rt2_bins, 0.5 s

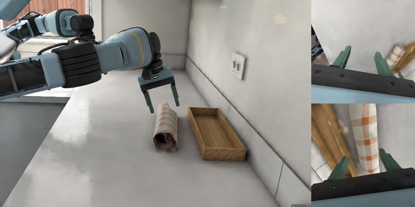R 671 -37 98, 31 -12 -94, -92 21 -33, 77. L 469 266 133, 25 -30 -92, 90 -28 34, 60. Base. Camera 399 -931 433, 25 91 -33, 97 -24 6

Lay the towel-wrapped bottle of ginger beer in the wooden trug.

0 127 129 124 137 130 117 77 128 128 128 128 128 128 116 128 128 128
